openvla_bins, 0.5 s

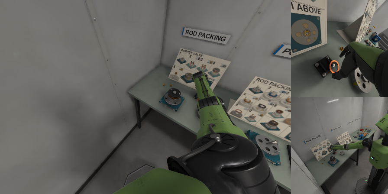R 470 0 803, 0 66 75, 97 19 -17, 44, tips 15 6 125, 15 87 126, 6 44 75, -10 41 66. Base. Head -26 49. Camera 651, 0 -66 -75

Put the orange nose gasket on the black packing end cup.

129 140 144 128 117 115 117 128 128 128 128 128 128 128 128 128 128 128 128 128 128 128 128 128
